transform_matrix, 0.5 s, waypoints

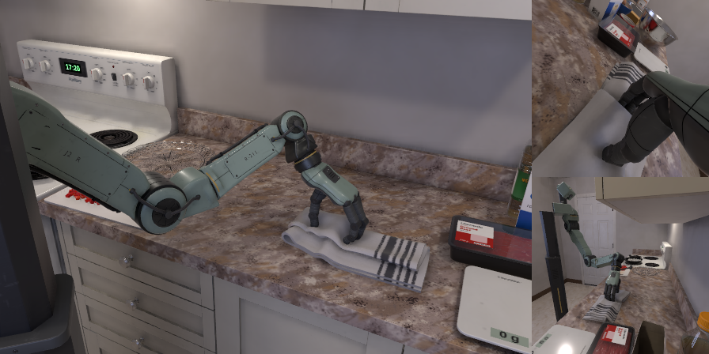R 224 -663 944, 0 0 -100, -73 -69 0, 78, tips 18 5 148, 27 102 150, 5 103 149, -16 99 145. Camera -611 -224 1518, 86 -27 -43, -30 -96 1
matrix: 0.685 -0.728 -0.004 0.224 -0.728 -0.685 -0.003 -0.663 0.000 0.005 -1.000 0.944; gripper: 0.078; thumb: 0.018 0.005 0.148; index: 0.027 0.102 0.150; middle: 0.005 0.103 0.149; ring: -0.016 0.099 0.145

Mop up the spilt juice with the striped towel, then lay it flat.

matrix: 0.688 -0.726 0.002 0.223 -0.726 -0.688 0.000 -0.665 0.001 -0.002 -1.000 0.947; gripper: 0.076; thumb: 0.020 0.009 0.149; index: 0.027 0.105 0.149; middle: 0.005 0.105 0.150
